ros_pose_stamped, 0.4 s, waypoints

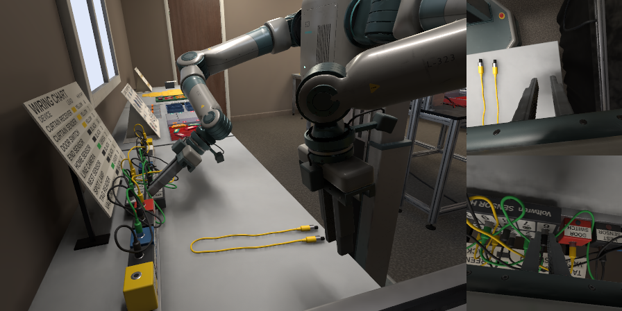R 677 76 78, 77 0 -63, 0 100 0, 13. L 362 498 127, -17 0 -99, 0 100 0, 24. Base. Camera 624 841 447, -22 -90 -36, -96 26 -6
right_pose: {position: {x: 0.6768, y: 0.0759, z: 0.0782}, orientation: {x: 0.001, y: 0.904, z: 0.000, w: 0.428}}
right_gripper: {position: 0.0135}
left_pose: {position: {x: 0.3616, y: 0.4981, z: 0.1268}, orientation: {x: 0.000, y: -0.996, z: 0.002, w: 0.086}}
left_gripper: {position: 0.0244}
base: {forward: 0.0000, left: 0.0000, turn_left: 0.000}

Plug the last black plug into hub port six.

right_pose: {position: {x: 0.6760, y: 0.0760, z: 0.0802}, orientation: {x: 0.000, y: 0.905, z: 0.000, w: 0.426}}
right_gripper: {position: 0.0285}
left_pose: {position: {x: 0.3568, y: 0.4824, z: 0.1258}, orientation: {x: -0.004, y: -0.995, z: -0.001, w: 0.102}}
left_gripper: {position: 0.0644}
base: {forward: -0.0002, left: -0.0002, turn_left: 0.000}
